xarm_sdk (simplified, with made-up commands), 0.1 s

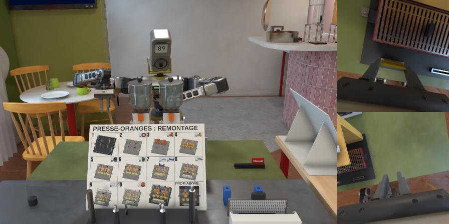R 378 -300 221, 30 0 -96, 0 -100 0, 22. L 371 84 59, 27 -1 -96, -1 -100 0, 59. Base. Camera 2046 116 762, -95 -3 -31, -3 100 -2
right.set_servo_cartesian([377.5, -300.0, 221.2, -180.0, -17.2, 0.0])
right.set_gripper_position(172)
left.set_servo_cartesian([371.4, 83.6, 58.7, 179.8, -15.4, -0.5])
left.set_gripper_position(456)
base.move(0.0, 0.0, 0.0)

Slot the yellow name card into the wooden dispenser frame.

left.set_servo_cartesian([372.2, 84.1, 55.7, 179.8, -15.5, -0.6])
left.set_gripper_position(380)
base.move(0.2, 0.0, 0.0)
